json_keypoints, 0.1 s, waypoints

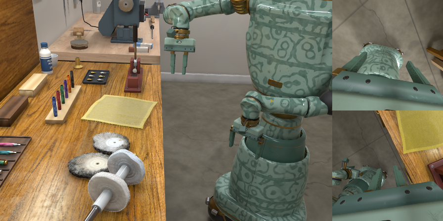R 431 -266 927, 23 20 -95, 50 -86 -6, 31. L 284 -14 630, 0 0 -100, 0 -100 0, 110. Camera 1324 487 1343, -66 -60 -45, -69 73 5
{"right": {"points": [403.1, -290.6, 1041.6, 417.6, -243.9, 929.1, 443.5, -288.2, 925.7]}, "left": {"points": [284.3, -14.0, 749.7, 284.2, -78.9, 629.7, 284.2, 51.1, 629.8]}}

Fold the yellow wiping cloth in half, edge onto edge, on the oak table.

{"right": {"points": [403.3, -291.9, 1040.7, 417.7, -245.1, 928.2, 443.7, -289.4, 924.8]}, "left": {"points": [283.9, -14.6, 740.4, 283.9, -79.6, 620.4, 283.9, 50.4, 620.4]}}
